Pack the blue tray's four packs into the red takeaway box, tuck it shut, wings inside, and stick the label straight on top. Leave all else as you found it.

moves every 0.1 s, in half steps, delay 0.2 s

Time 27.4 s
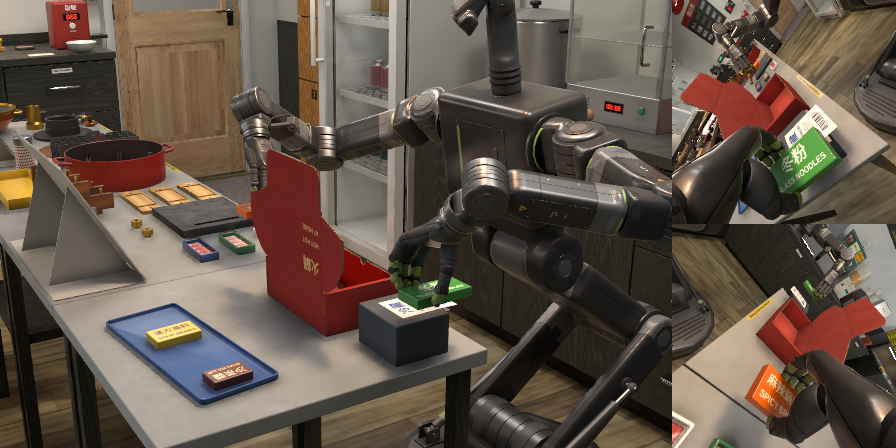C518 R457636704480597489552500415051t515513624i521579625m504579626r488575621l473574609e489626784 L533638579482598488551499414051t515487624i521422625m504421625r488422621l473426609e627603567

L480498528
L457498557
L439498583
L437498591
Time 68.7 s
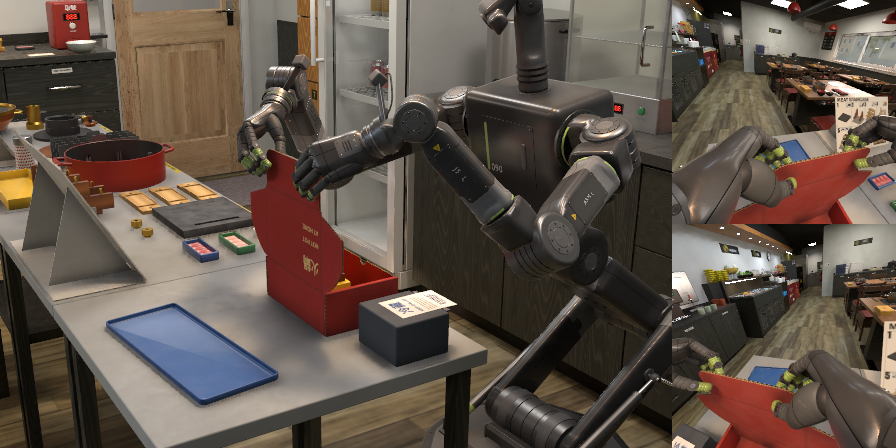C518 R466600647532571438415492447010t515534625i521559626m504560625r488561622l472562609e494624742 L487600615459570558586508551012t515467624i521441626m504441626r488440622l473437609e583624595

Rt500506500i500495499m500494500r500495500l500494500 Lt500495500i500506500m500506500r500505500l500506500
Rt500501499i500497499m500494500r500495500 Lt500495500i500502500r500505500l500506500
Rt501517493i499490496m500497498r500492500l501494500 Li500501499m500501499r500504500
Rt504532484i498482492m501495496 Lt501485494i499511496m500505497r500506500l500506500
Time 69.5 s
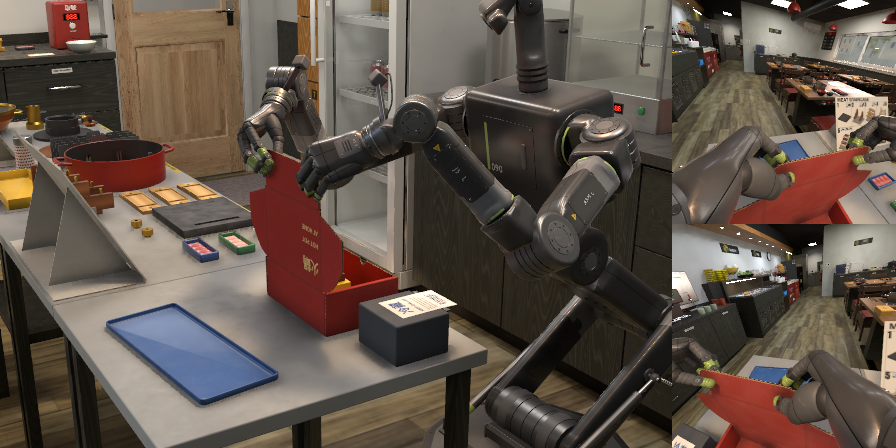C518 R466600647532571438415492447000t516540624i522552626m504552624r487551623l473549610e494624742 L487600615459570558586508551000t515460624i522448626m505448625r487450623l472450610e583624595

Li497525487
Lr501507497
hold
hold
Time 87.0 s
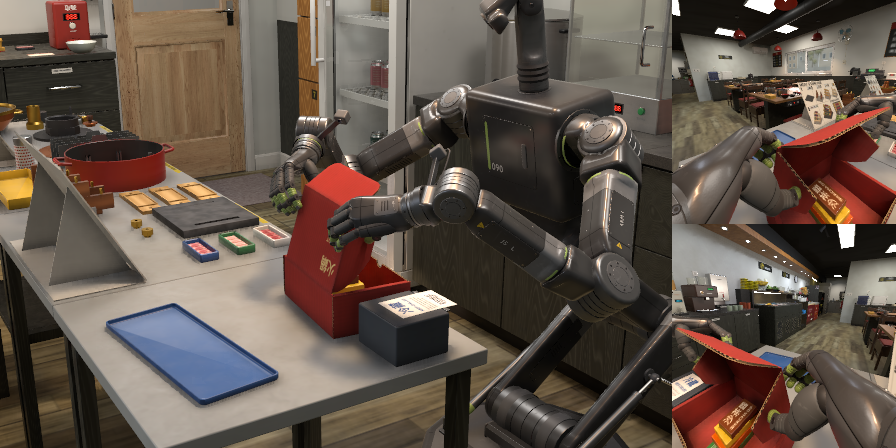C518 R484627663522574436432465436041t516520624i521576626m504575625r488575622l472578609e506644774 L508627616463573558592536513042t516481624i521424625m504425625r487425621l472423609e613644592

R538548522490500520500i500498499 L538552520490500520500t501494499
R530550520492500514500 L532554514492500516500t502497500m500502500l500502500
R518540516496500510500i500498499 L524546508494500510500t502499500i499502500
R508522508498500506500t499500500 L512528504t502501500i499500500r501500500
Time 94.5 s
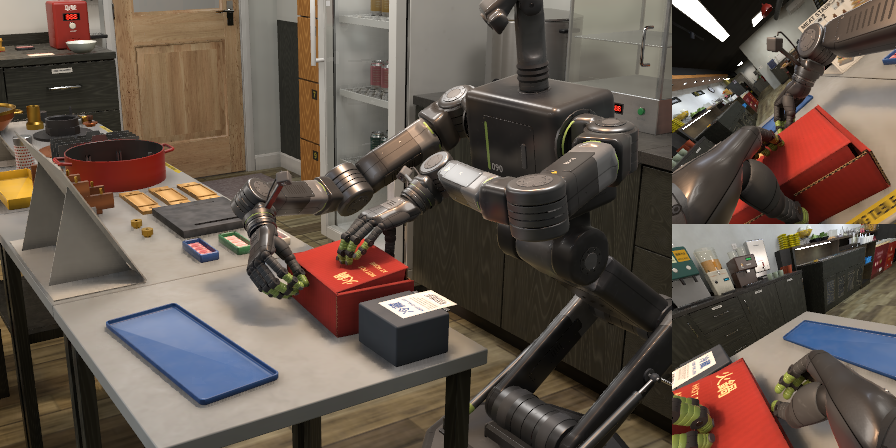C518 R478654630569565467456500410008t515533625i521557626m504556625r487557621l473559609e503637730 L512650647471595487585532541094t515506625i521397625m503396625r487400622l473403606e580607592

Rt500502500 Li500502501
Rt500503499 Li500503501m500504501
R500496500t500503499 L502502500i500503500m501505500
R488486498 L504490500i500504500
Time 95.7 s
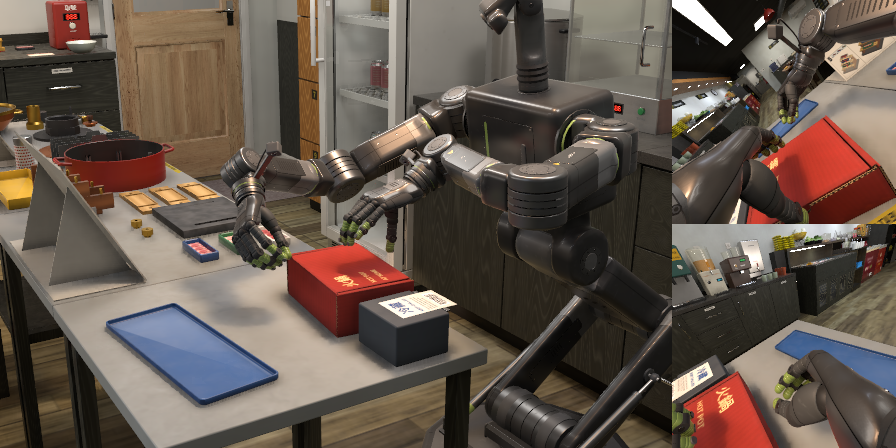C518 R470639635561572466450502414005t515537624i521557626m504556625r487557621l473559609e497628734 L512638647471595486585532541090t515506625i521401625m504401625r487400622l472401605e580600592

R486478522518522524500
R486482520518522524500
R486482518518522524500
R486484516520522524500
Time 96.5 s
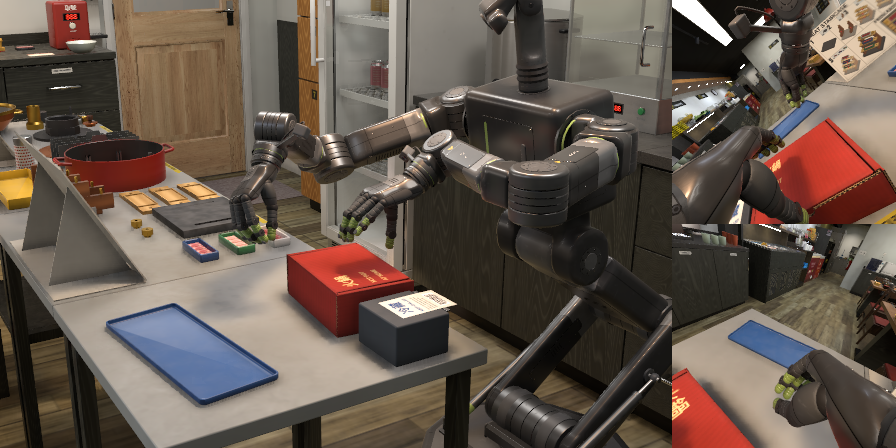C518 R461633643523594476424501435005t515537624i521557626m504556625r487557621l473559609e493619740 L512638647471595486585532541090t515506625i521401625m504401625r487400622l472401605e580600592

R486484520518522524500
R486484520518522524500
R488484518518522524500
R492486514514518520500
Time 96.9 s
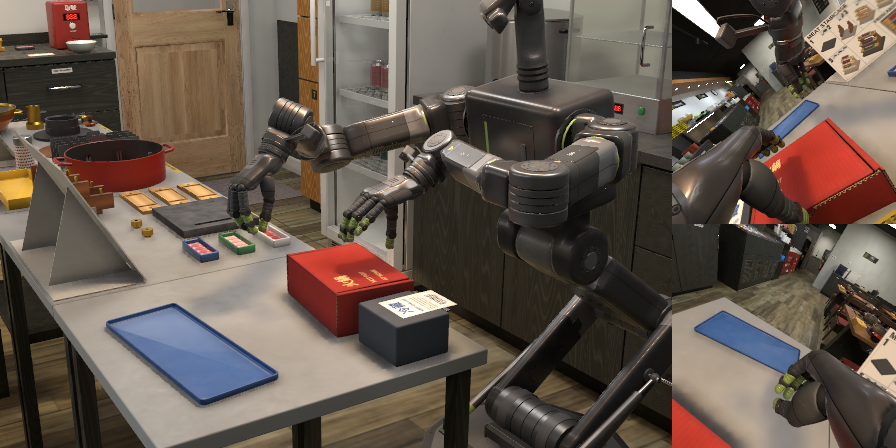C518 R457629648503599486415495448005t515537624i521557626m504556625r487557621l473559609e492614740 L512638647471595486585532541090t515506625i521401625m504401625r487400622l472401605e580600592

R494488510510512514500
hold
R500496504502502502500
hold
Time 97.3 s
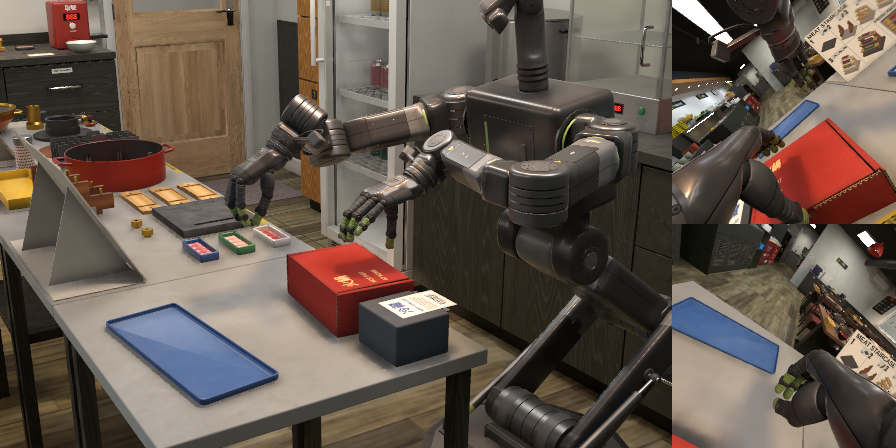C518 R455627651490599496411489457005t515537624i521557626m504556625r487557621l473559609e491611738 L512638647471595486585532541090t515506625i521401625m504401625r487400622l472401605e580600592

hold
B499500500
B491501500
B475502500
B460504499
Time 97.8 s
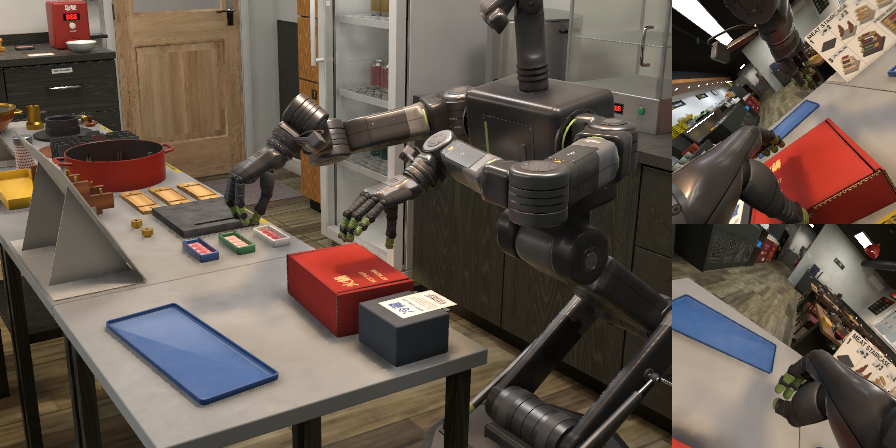C518 R455627651490599496410489457005t515537624i521557626m504556625r487557621l473559609e492611738 L512638647471595486585532541090t515506625i521401625m504401625r487400622l472401605e581600592

B451505499
B451505499
B460504500
B477502500
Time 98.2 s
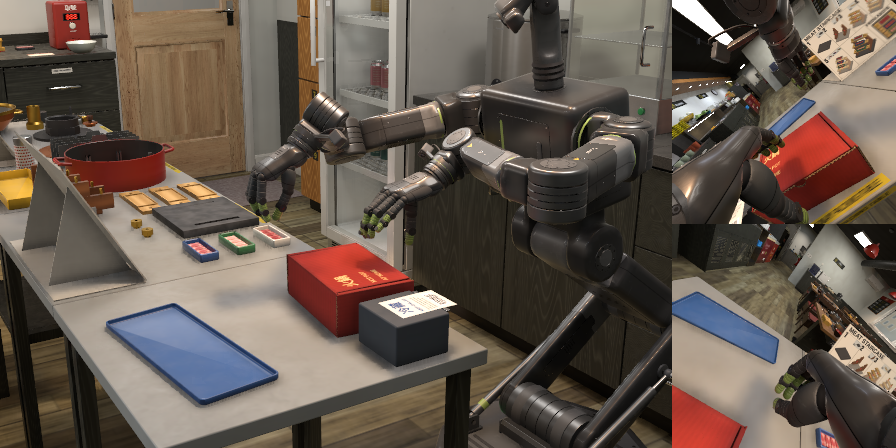C518 R471626659489599496410488457005t515537624i521557626m504556625r487557621l473559609e509611747 L528637655470594486585533541090t515506625i521401625m504401625r487400622l472401605e597599600

hold
hold
hold
hold
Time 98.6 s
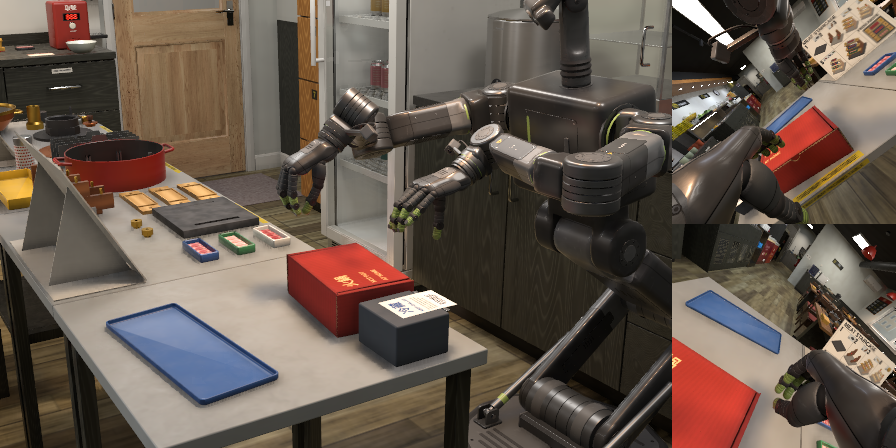C518 R478627662489599496410489457005t515537624i521557626m504556625r487557621l473559609e514611749 L536638658471595486585533541090t515506625i521401625m504401625r487400622l472401605e603600603

hold
hold
hold
hold
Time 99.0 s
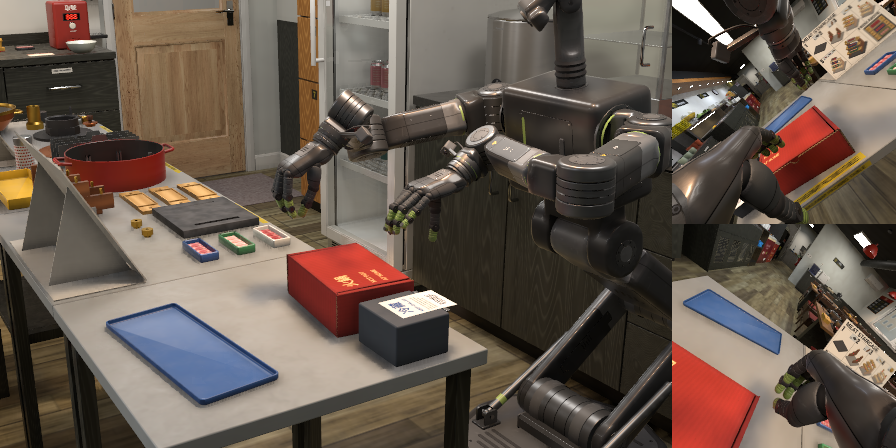C518 R477627662490599496410489457005t515537624i521557626m504556625r487557621l473559609e514611749 L535637658471595486585533541090t515506625i521401625m504401625r487400622l472401605e602599603

hold
hold
R502498500 L516494474498502510500t500498500i500503500m500503500r500502500l500503501
R500500498 L527492442496502522500t500492500i500509500m500508500r500508500l500507503
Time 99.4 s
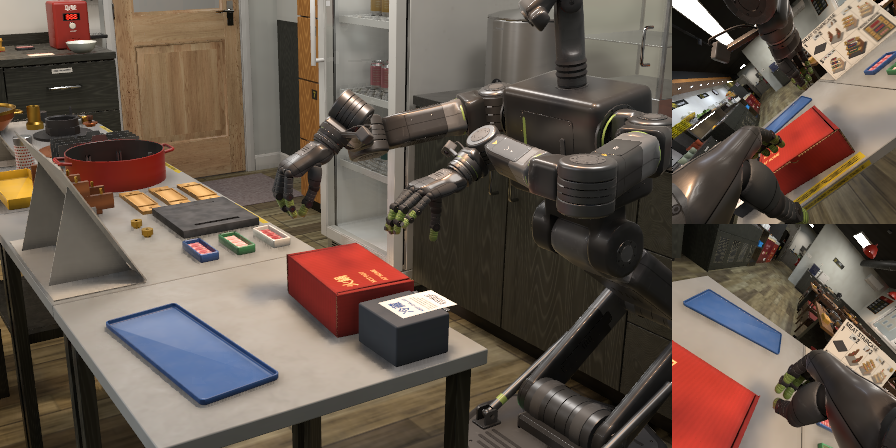C518 R477627662490599496410489457005t515537624i521557626m504556625r487557621l473559609e514611749 L535638658471595486585532541090t515506625i521401625m504401625r487400622l472401605e602600603

L539494413494504530500t500489500i500512500m500512500r500512500l500511503e615516440
L543496401493504536500t500490500i500512500m500512500r500512500l500513502e641516440
L543494399493504538500t500490500i500512500m500512500r500512500l500511500
L539492405493506536500t500490500i500512500m500512500r500512500
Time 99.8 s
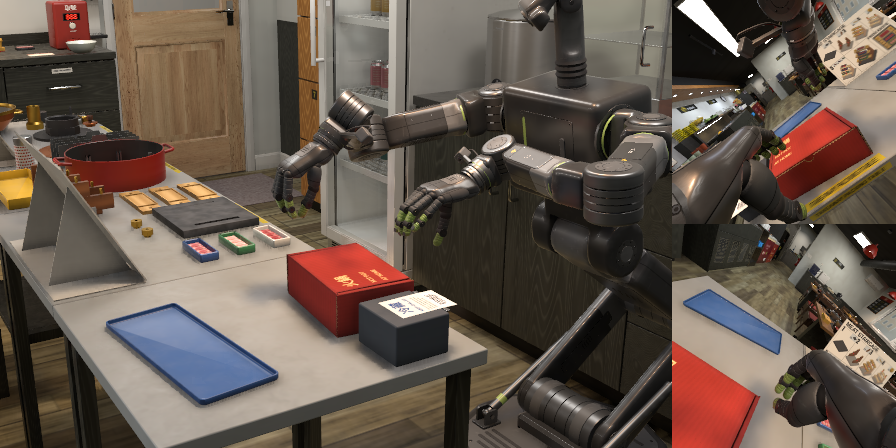C518 R477627662490599496410489457005t515537624i521557626m504556625r487557621l473559609e514611749 L539637645456588484580547538071t515497625i521411625m504411625r487410622l473413610e623602592

L537494405493506536500t500490500i500512500m500512500r500512500l499507499
L539500403493504538500t500491500i500505500m500507500r500510500l499504500e646512496
L541514407493504538500t500491500i500505500m500505500r500505500l500505500e624510508
L541528419493504536500t500497499r500503500
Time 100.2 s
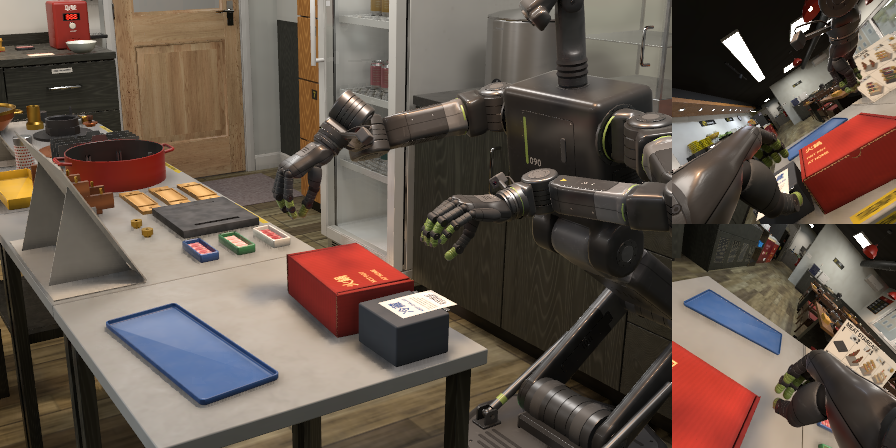C518 R477627662490599496410489457005t515537624i521557626m504556625r487557621l473559609e514611749 L546635624434573482566568533044t515485625i521426625m504426625r487425622l472424609e655606588

L533540448494504528500t501484497i500512498m500507499
L522542472494504520500t500497500i500501500m500502500
L510526490t501490498i500504499m500503499
Lt499504501i500495501m500498500
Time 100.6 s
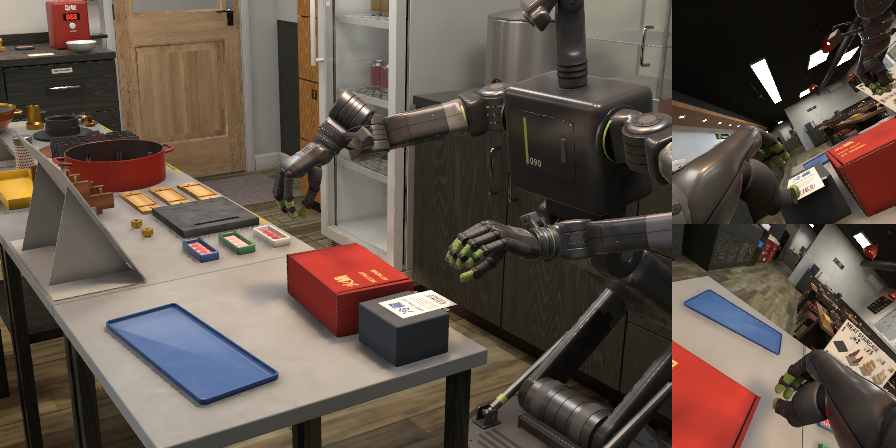C518 R477627662490599496410489457005t515537624i521557626m504556625r487557621l473559609e514611748 L553642609419556481550582528026t516473623i521434625m504432625r487429622l473427609e669609590

L500496502
hold
Li500499500
Lt500501500
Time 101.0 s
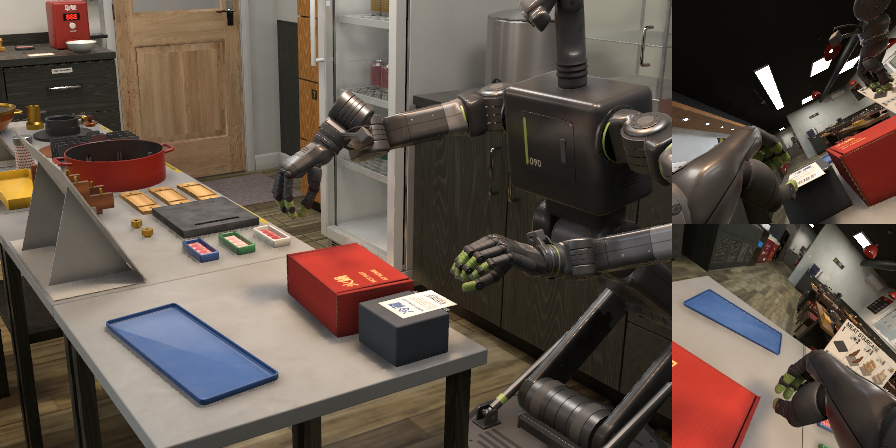C518 R477627662490599496410489457005t515537624i521557626m504556625r487557621l473559609e514611748 L554644608417553481548584527030t515475624i521430625m504430625r487429622l473427609e669610590

R500498502500500498500
R500498504
R500498504
hold
hold
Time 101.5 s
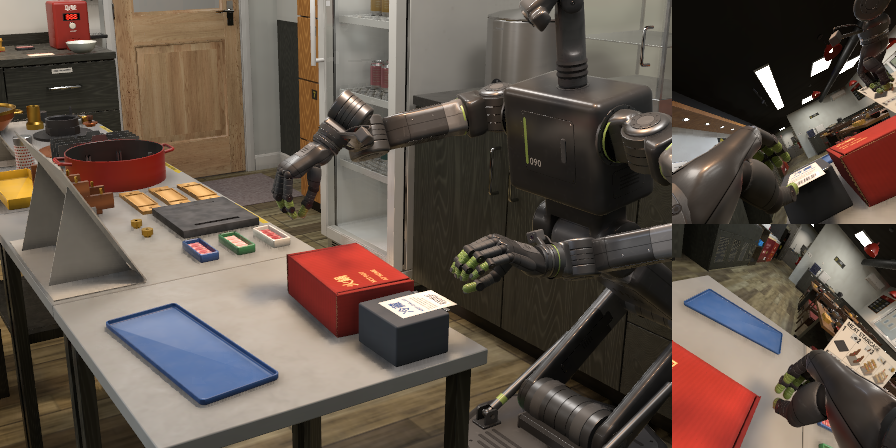C518 R477627662491599496410490457005t515537624i521557626m504556625r487557621l473559609e514611748 L553644608417553481548584527031t515476624i521430625m504430625r487429622l473427609e669610590

L486506500
L472514496
L466520494
L466520494
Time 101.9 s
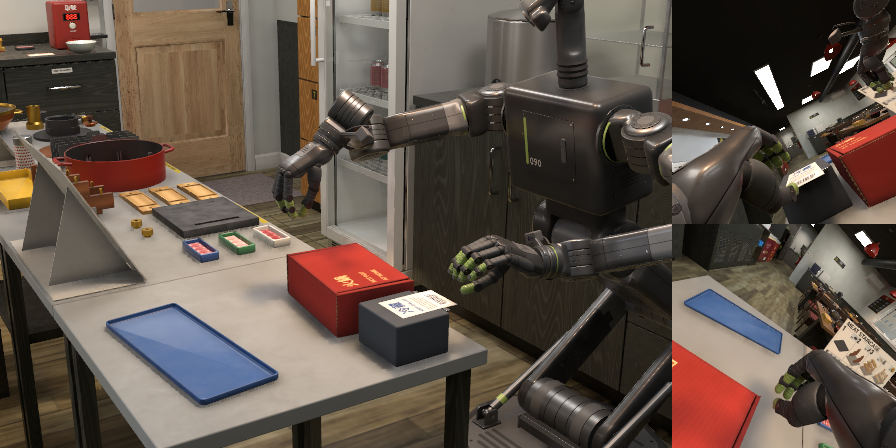C518 R477627662490599496410490457005t515537624i521557626m504556625r487557621l473559609e514611748 L551645608417553481548584527031t515476624i521430625m504430625r487429622l473427609e666611590

L466518496
L470516496
L482510498
L494502500
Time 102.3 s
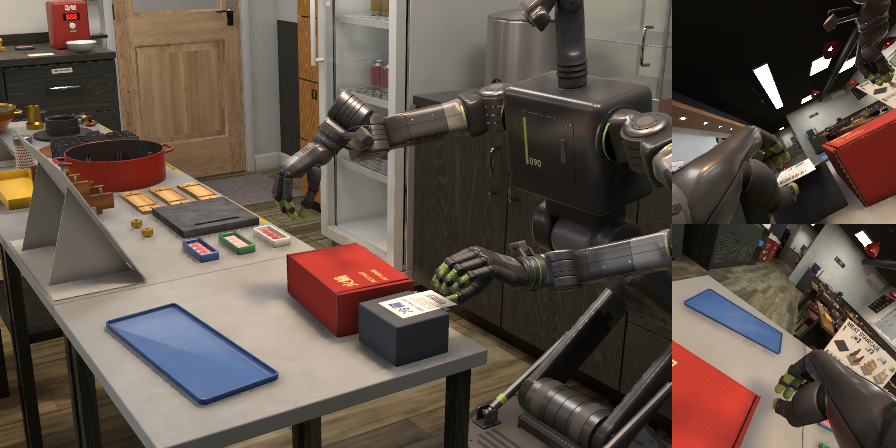C518 R477627662491599496410490457005t515537624i521557626m504556625r487557621l473559609e514611748 L544650606417553481548584527031t515476624i521430625m504430625r487429622l473427609e659615589

hold
hold
Lt500496500i500505500m500504500r500505500l500505500
hold
Lt500496500i500505500m500504500r500506500l500505500
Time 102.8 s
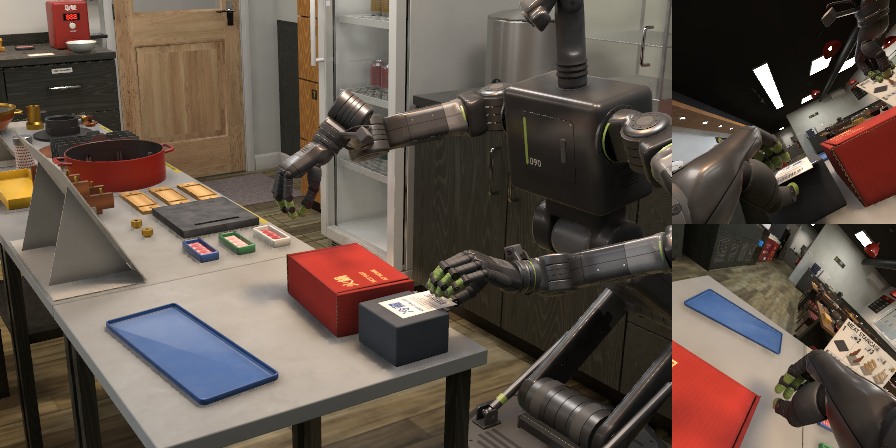C518 R477627662490599496410490457005t515537624i521557626m504556625r487557621l473559609e514611748 L543650606417553481548584527030t515475624i521431625m504431625r487430622l473428609e659615589

Lt500496500i500505500m500504500r500506500l500505500
Lt500496500i500505500m500504500r500506500l500505500
Lt500496500i500505500m500504500r500506500l500505500
Lt500496500i500505500m500504500r500506500l500505500
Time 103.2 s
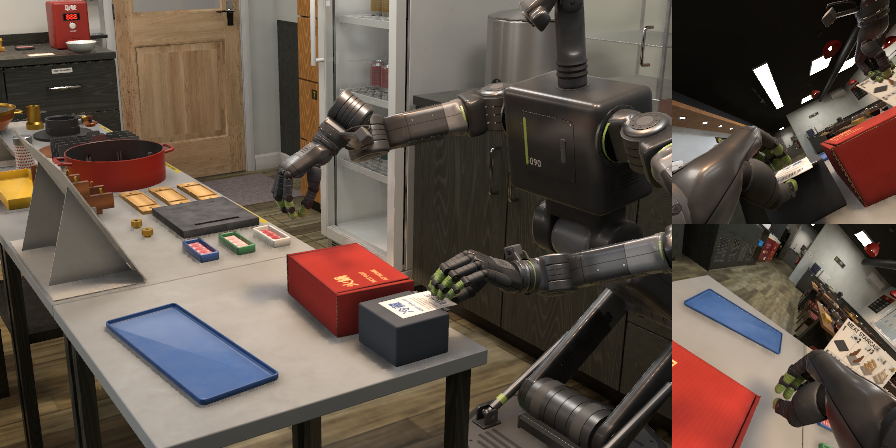C518 R477627662491599496410490457005t515537624i521557626m504556625r487557621l473559609e514611748 L543650606417553481548584527018t515470624i521438625m504437625r487438622l472435609e659615589

Lt500496500i500505500m500504500r500506500l500505500
Lt500496500i500505500m500504500r500506500l500505500
Lt500496500i500505500m500505500r500505500l500505500
Lt500496500i500506500m500505500l500505500
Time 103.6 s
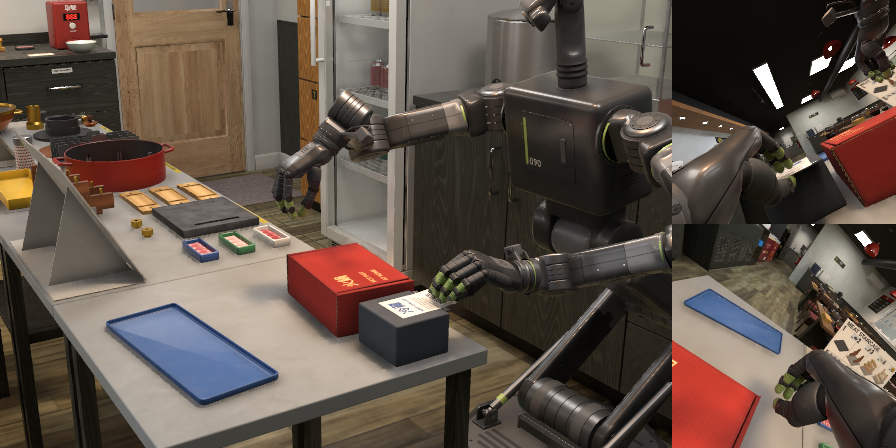C518 R477627662491599496410490457005t515537624i521557626m504556625r487557621l473559609e514611748 L543650606417553481548584527008t515465624i521444626m504441625r487446622l472442609e659615589

Lt500499500m500505500r500501499
Lt500501500m500505500
Lt501491497i500505498m500501499r501503499l500504500
Lt503475490i499512494m501504497r501503499
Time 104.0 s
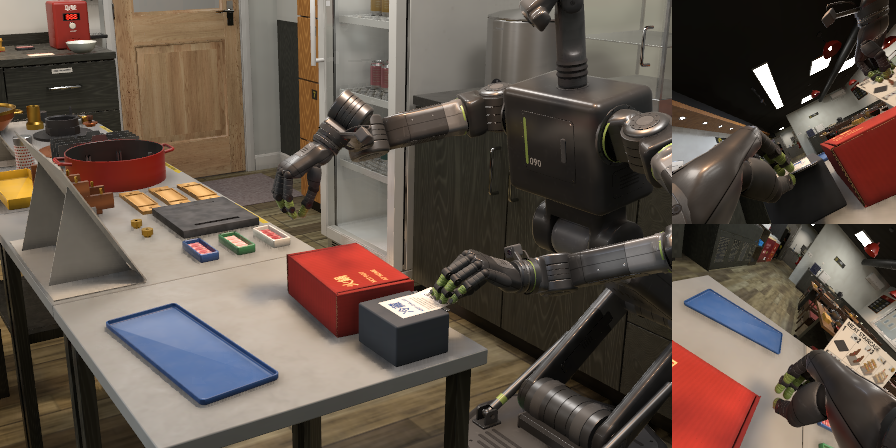C518 R477627662491599496410490457005t515537624i521557626m504556625r487557621l473559609e514611748 L543650606417553481548584527002t515465625i521449626m504447625r487447622l472446609e659615589

Lt505462480i498519490m501508495r501505498
Lt505462479i498522489m501510495r501506497
L508496506t505465480i497523488m501510494r501507497l501501500
L520490514e512486498
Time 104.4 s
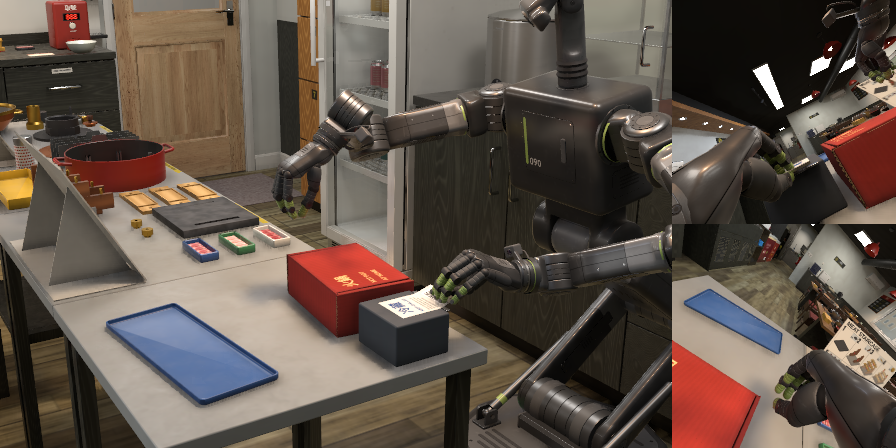C518 R477627662491599496410490457005t515537624i521557626m504556625r487557621l473559609e514611748 L543650606417553481547584526000t516459623i521449626m504447625r487447622l472450609e659615589

L532480522i498524487m500511494
L538472525500500502500
L534460522498500506500t504468482i497525487
L532440520494500512500
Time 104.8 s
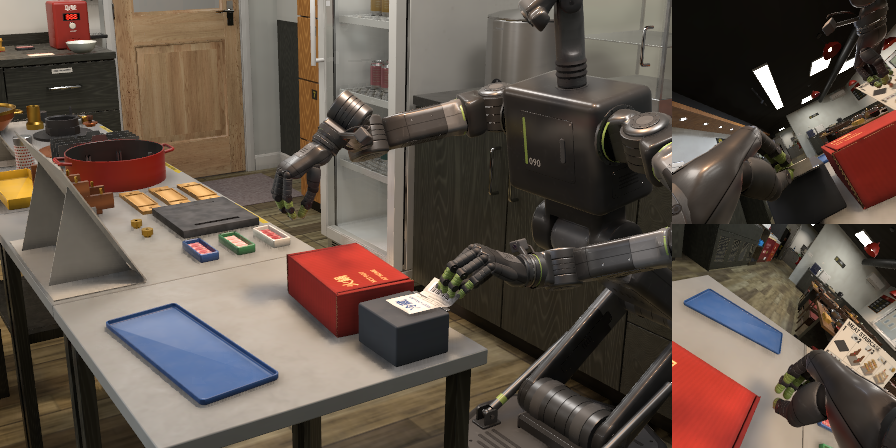C518 R477627662490599496410490457005t515537624i521557626m504556625r487557621l473559609e514611748 L548647609417553481547584527000t515457622i521448626m504447624r488453619l473451609e662613589

L526428524490500514500
L516426532488502516500
L487440542490504514500
L449464553496504510500e426518491
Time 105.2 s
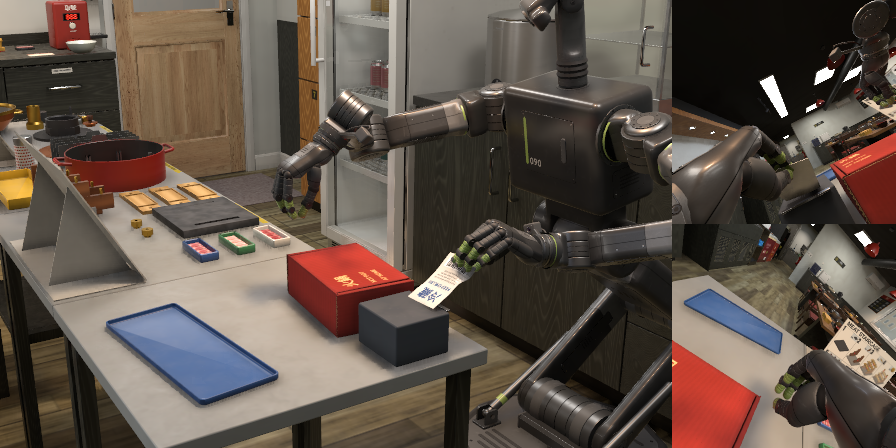C518 R477627662491599496410490457005t515537624i521557626m504556625r487557621l473559609e514611748 L553634614413544478539589521000t515457622i521448626m504447625r488454619l473451609e668610590

L419484561498506506500e390526494
L405488563498506502500e380528500
L403486563498506502500e382526510
L407484563498506502500e384520518
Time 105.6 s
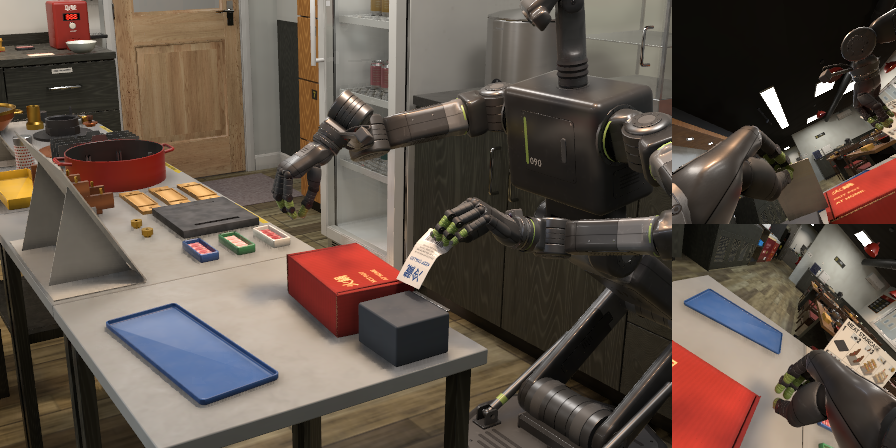C518 R477628662491599496410490457005t515537624i521557626m504556625r487557621l473559609e514611748 L538629625410539481536592518000t515457622i521448626m504447625r488454619l473451609e649615589

L409484561498506502500e390514524
L413488555500504502500e400512527
L423490547500504502500t505470483i497526486e416508529
L439492539500504502500e436506527
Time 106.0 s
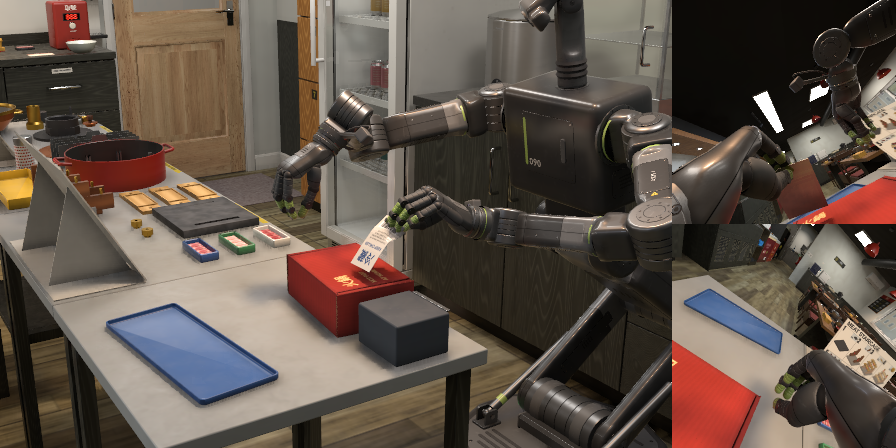C518 R477627662491599496410490457005t515537624i521557626m504556625r487557621l473559609e514611748 L519626637409537484535592516000t515457622i521448626m504447625r488454619l473451609e626618593

L462492525
L484494512
hold
hold
